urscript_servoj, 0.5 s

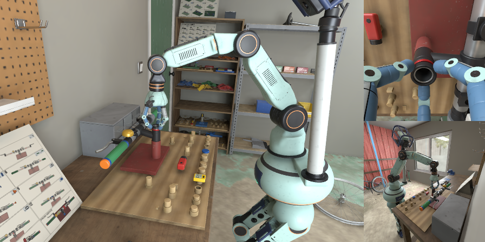R joints -17 26 77 -2 69 48, 529 156 1062, 0 0 -100, 86 -51 0, 32, tips 0 -24 146, 19 12 146, -22 12 146. Torso joints 267. Base. Camera 283 1038 1410, 14 -93 -34, -98 -17 5
servoj([-0.2897, 0.4531, 1.3401, -0.0414, 1.2038, 0.8375])
rq_move(197)
set_thumb([0.000, -0.024, 0.146])
set_index([0.019, 0.012, 0.146])
set_middle([-0.022, 0.012, 0.146])
set_torso([0.267])
set_base([0.000, 0.000, 0.0000])

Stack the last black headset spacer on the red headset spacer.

servoj([-0.2895, 0.4547, 1.3460, -0.0414, 1.1953, 0.8376])
rq_move(167)
set_thumb([0.000, -0.032, 0.146])
set_index([0.028, 0.016, 0.146])
set_middle([-0.028, 0.016, 0.146])
